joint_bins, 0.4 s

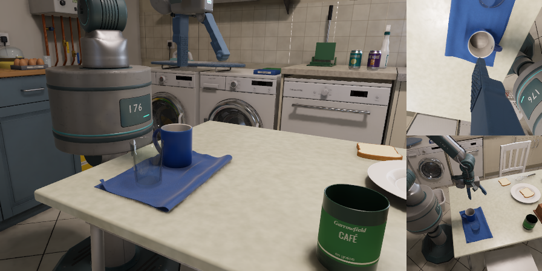R joints 19 18 120 -1 42 -108, 445 -143 259, -2 0 -100, -100 0 2, 90. Torso joints 216. Camera 852 -750 294, -49 83 -28, 86 51 1

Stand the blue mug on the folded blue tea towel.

done
